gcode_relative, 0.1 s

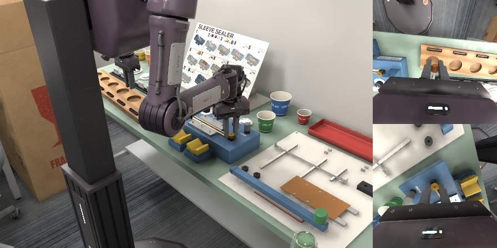R 327 -158 82, 0 0 -100, -89 46 0, 21. L 249 295 146, 0 0 -100, 5 100 0, 17. Base. Camera -479 -870 779, 56 65 -52, 73 -68 -6

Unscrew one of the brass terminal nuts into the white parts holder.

T1 G91 G1 X0.0 Y0.0 Z0.0 A0.0 B0.0 C3.5 S0.0
T2 G91 G1 X0.0 Y0.0 Z0.0 A0.0 B0.0 C0.0 S0.0
